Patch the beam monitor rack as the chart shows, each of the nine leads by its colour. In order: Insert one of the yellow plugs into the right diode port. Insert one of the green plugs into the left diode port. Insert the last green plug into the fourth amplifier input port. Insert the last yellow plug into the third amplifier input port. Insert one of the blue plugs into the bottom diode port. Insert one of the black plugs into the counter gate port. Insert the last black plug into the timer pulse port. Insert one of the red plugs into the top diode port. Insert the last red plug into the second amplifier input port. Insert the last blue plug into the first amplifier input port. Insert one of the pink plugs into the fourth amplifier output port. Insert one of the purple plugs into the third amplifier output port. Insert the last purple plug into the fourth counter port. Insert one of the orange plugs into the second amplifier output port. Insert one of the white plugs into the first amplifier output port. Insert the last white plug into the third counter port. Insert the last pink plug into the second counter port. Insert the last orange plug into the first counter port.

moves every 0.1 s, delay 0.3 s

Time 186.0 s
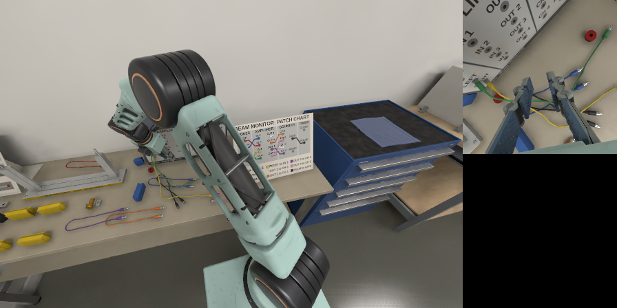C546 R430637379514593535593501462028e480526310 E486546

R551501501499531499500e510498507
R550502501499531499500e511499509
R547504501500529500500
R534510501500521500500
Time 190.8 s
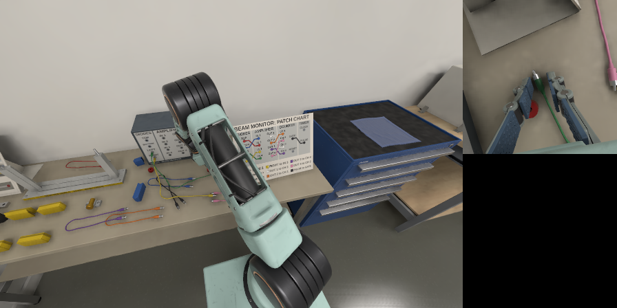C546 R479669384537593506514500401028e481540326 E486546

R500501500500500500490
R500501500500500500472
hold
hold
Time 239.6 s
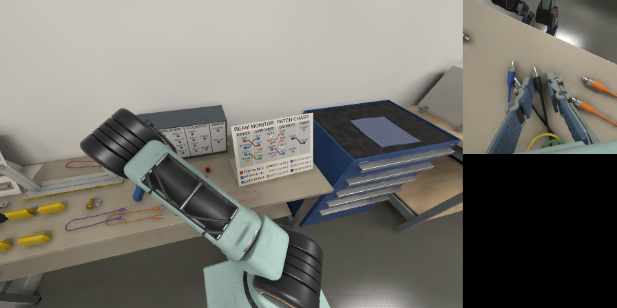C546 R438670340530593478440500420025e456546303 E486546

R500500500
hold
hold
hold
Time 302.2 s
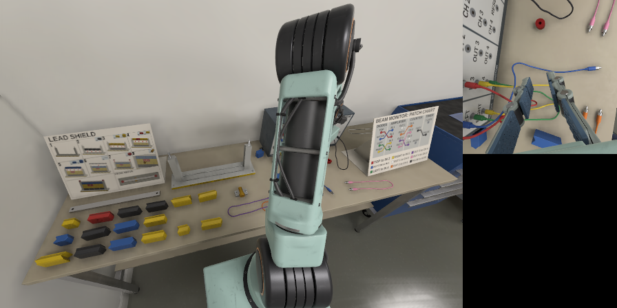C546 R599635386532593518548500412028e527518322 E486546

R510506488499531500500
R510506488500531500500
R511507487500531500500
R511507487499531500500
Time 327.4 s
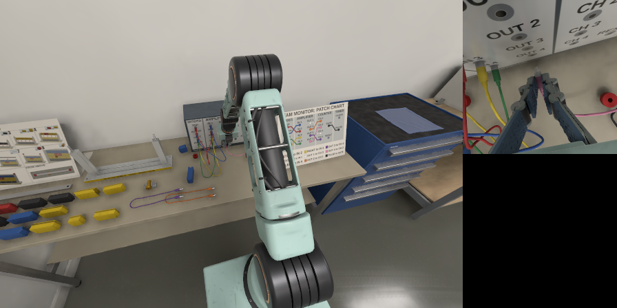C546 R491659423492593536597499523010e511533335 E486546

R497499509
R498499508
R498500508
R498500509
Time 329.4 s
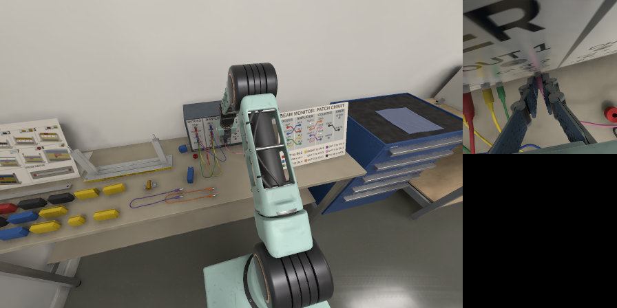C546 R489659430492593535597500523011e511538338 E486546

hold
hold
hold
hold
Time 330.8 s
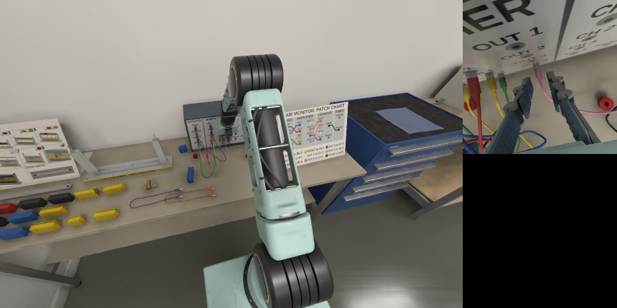C546 R492651423492593535598500522028e513528330 E486546

R483457465500525500500
R462469463499526499500e463484458
R454482463499525498500e464493467
R451496464499526498500
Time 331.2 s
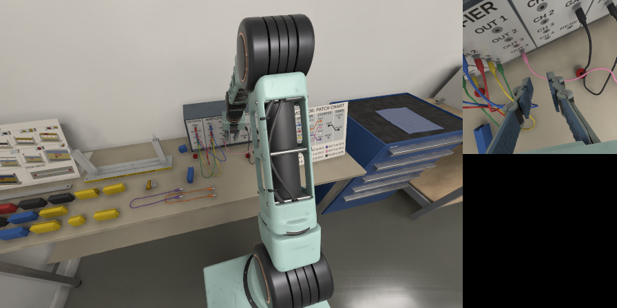C546 R496632409497593537600504499028e508513311 E486546

R447506463499527498500
R445513464499527498500
R446515465499526499500
R446518465499526500500
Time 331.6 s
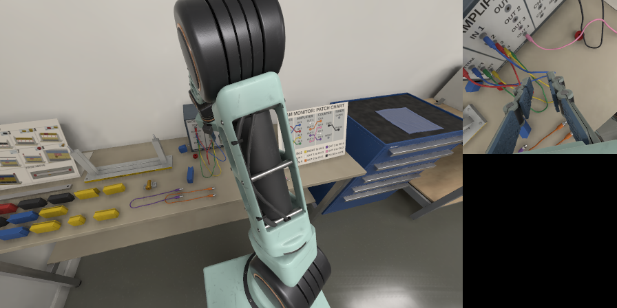C546 R480626395511593536594502466028e497512301 E486546

R446519465499526500500
R448520466499526500500
R450521466499526500500
R450522466499525501500
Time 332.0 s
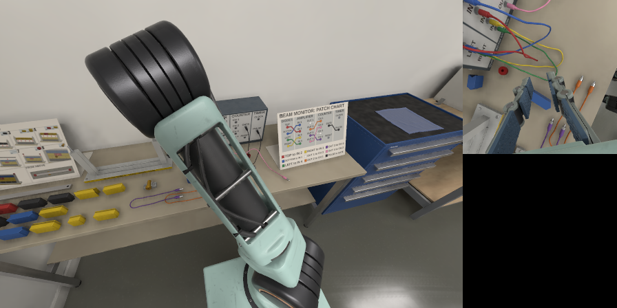C546 R457632380525593528574500432028e478520296 E486546

R453523468499523501500
R467523477500517501500
R483521488500509501500
R494513496
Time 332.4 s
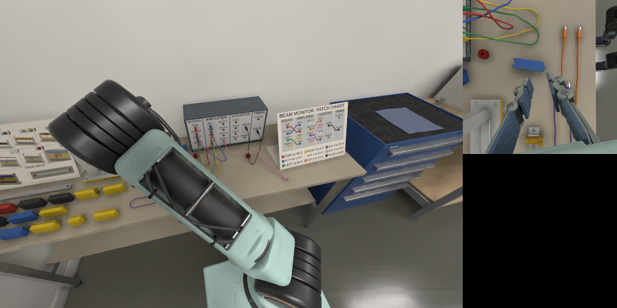C546 R433642363535593514538500408028e458538294 E486546

R498505499500501501500
hold
hold
hold
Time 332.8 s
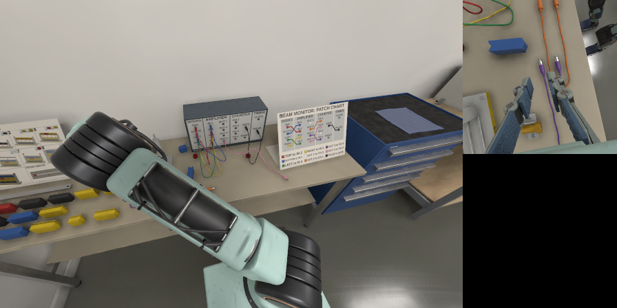C546 R426649358536593510526500404028e454543294 E486546

hold
R506507502500499500494
R511516503500497500500
R515529504500497500500
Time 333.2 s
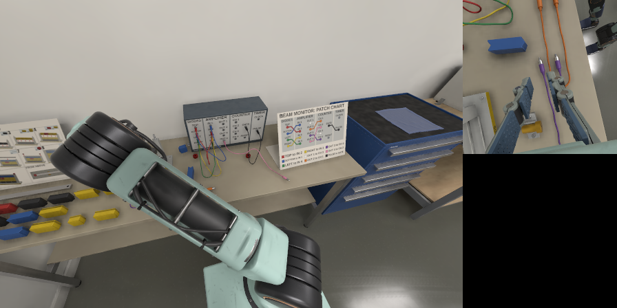C546 R426649357536593510526500403028e455543294 E486546

R515538503500497500500
R512539502
R507531502500499500500
R504521501500499500500
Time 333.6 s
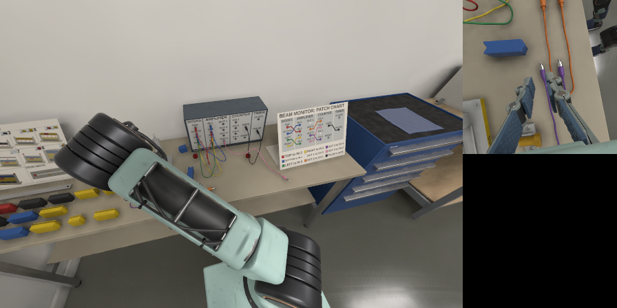C546 R430658359536593511529500404022e454544295 E486546

R502513501
R501506500
hold
hold
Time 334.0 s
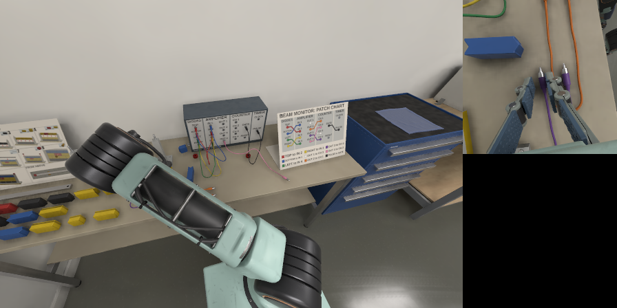C546 R434670359536593511531500405022e452550297 E486546

R500500500
R500496500
R499496499
R498498499
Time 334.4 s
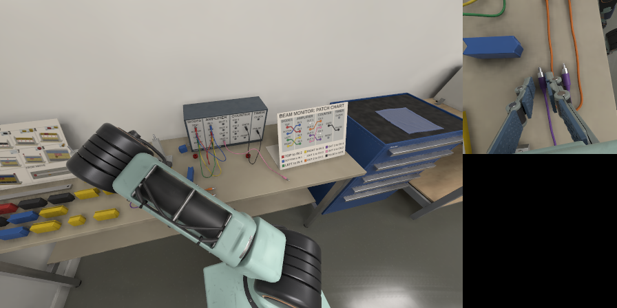C546 R433670360536593511531499405022e452550298 E486546

R498502499
R499504500
R500503500
hold
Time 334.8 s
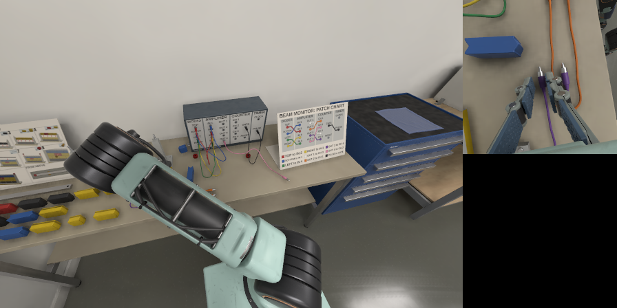C546 R433669359536593512531500405022e452550297 E486546

R500501500500500500478
hold
hold
hold
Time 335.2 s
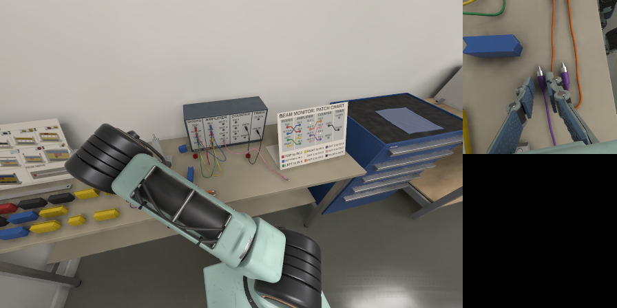C546 R433670359536593512532500405022e452550297 E486546

hold
hold
hold
hold
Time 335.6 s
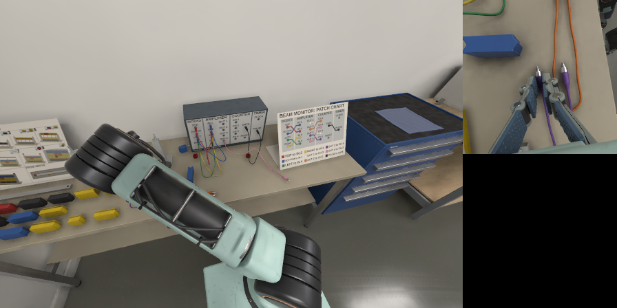C546 R433670359536593512532500405011e452550297 E486546

hold
R500492500
R500482500
R500467500
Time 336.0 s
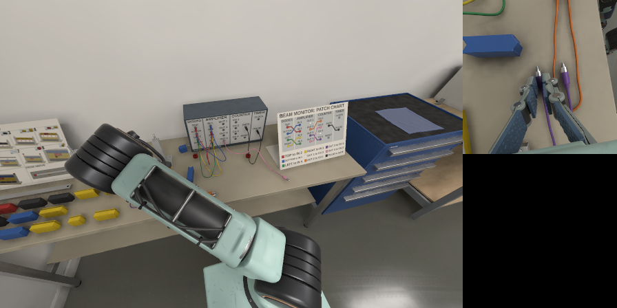C546 R433670359536593512532500405010e452550297 E486546

R501456500499499500500
R501444502499496501500
R502435505499493503500
R503432508497487505500
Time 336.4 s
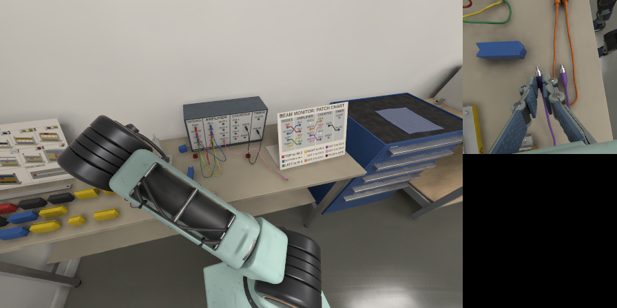C546 R433657359535593512532500405010e455542295 E486546

R505432512496480507500
R505434516494476508500
R505435517493474508500
R504434518492473508500
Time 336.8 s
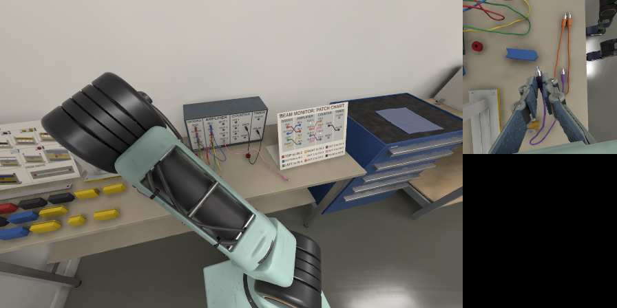C546 R434628363525596515550500414010e470525292 E486546

R505435516491472507500
R505436515491473505500
R505436512493475503500
R505434503500479501500
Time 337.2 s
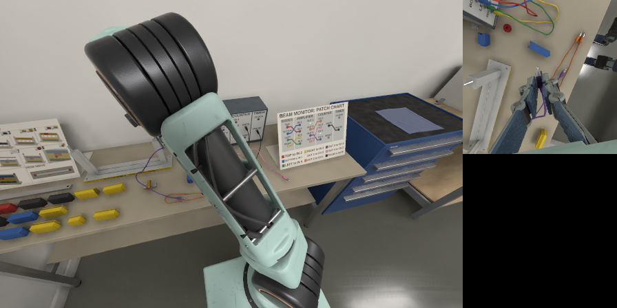C546 R436599370508599509580499441010e485515296 E486546

R505437495506484499500
R501443496509489498500
R496455502508494498500
R492474506506496498500
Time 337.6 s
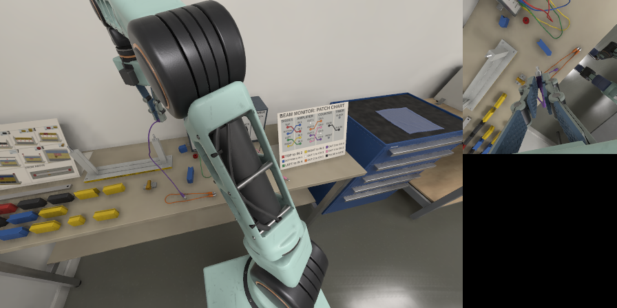C546 R438571372503600509595500469010e491513297 E486546

R491489506506497498500
R492496505506498498500
R492497505506498498500
R492501506506498499500
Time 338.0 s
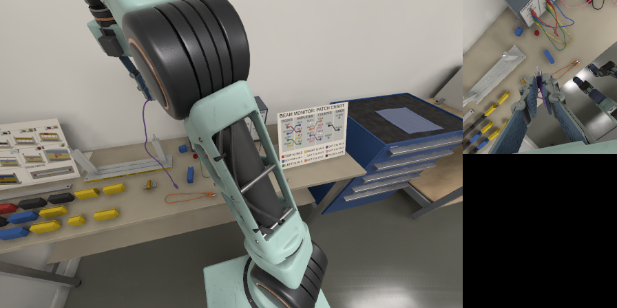C546 R436558373504598519597500476010e490513296 E486546

R492506507506498499500
R494520507504498499500
R497535509500498499500
R510544512491497500500
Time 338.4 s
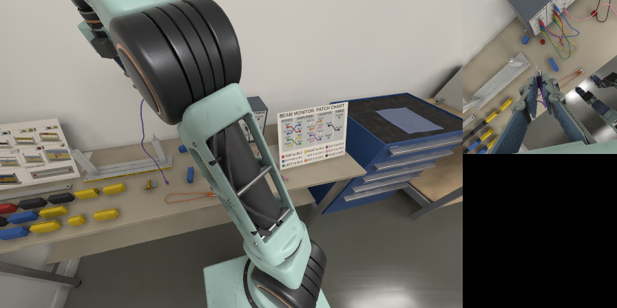C546 R433558376506596528598500479010e488513295 E486546

R525547513482496502500
R540546508480495503500
R548544503482493503500
R548541506488493501500
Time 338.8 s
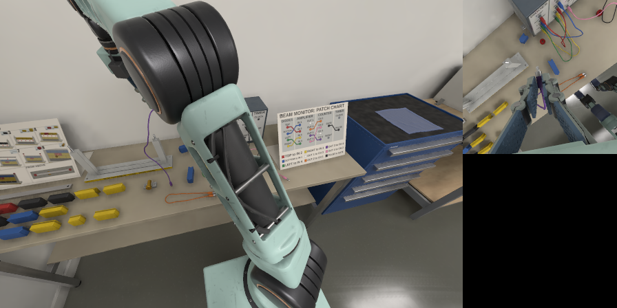C546 R437575380506598518599497484010e489515300 E486546

R549543515492493500500
R550544518496493500500
R550542515499494501500
R552542514503493501500
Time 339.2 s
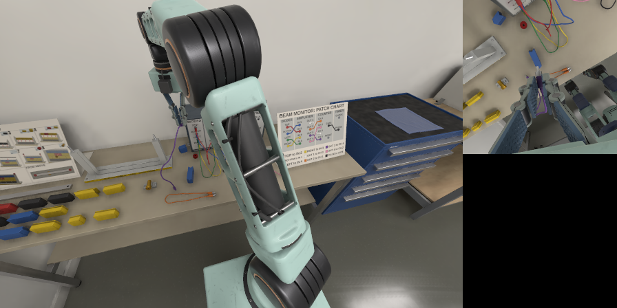C546 R458595385503600498600497495010e496516308 E486546

R550542518507492501500
R546542526512492501500
R539542534516492502500
R530546539518492502500
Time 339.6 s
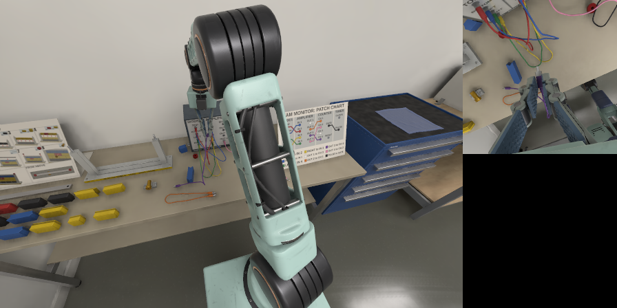C546 R479614392501600500600499506010e503515311 E486546

R520549540519493502500
R508550540517493502500
R498545539514494502500
R494533534509497502500
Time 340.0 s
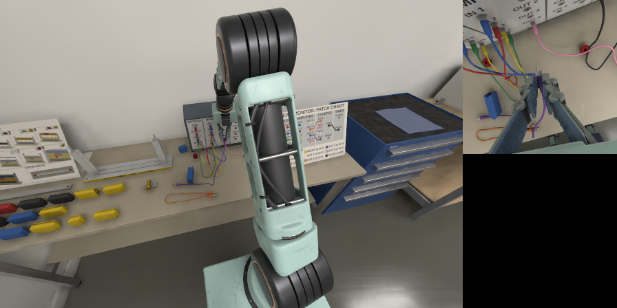C546 R493634407496597524598500518010e508518318 E486546

R493517527
R494505515502500501500
R497501506
hold
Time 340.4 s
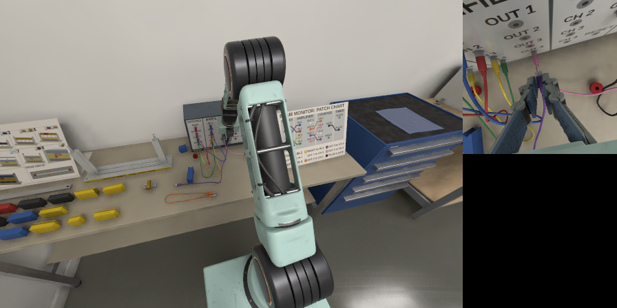C546 R492648420492593535597500523010e509525327 E486546

hold
R499500500
hold
R499500502
